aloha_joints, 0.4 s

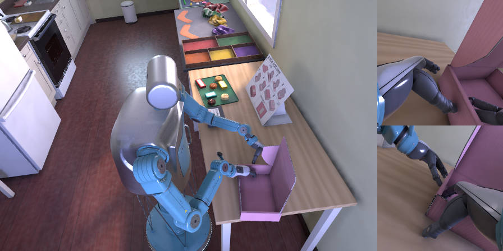R joints 26 14 -63 103 -7 -67 72, 411 40 16, 6 31 -95, 100 4 8, 96, tips 16 -11 122, 21 96 126, 4 107 125. L joints 24 22 -29 81 67 -38 29, 527 78 43, -3 -85 -52, -99 -4 14, 96, tips 15 11 122, 21 -106 124, 4 -106 125. Torso joints 345. Base. Camera 314 -747 1166, -14 70 -70, 99 10 -9
[0.415, 0.383, -0.498, 1.413, 1.170, -0.659, 0.511, 1.00, 0.015, 0.011, 0.122, 0.021, -0.106, 0.124, 0.004, -0.106, 0.125, 0.449, 0.240, -1.098, 1.798, -0.114, -1.164, 1.258, 1.00, 0.016, -0.011, 0.122, 0.021, 0.096, 0.126, 0.004, 0.107, 0.125, 0.345, 0.000, 0.000, 0.000]

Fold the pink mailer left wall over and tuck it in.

[0.394, 0.383, -0.493, 1.429, 1.139, -0.638, 0.535, 1.00, 0.019, 0.007, 0.123, 0.021, -0.106, 0.124, 0.004, -0.106, 0.125, 0.449, 0.259, -1.097, 1.789, -0.071, -1.134, 1.240, 0.86, 0.015, -0.007, 0.124, 0.026, 0.098, 0.126, 0.003, 0.096, 0.127, 0.344, 0.000, 0.000, 0.000]
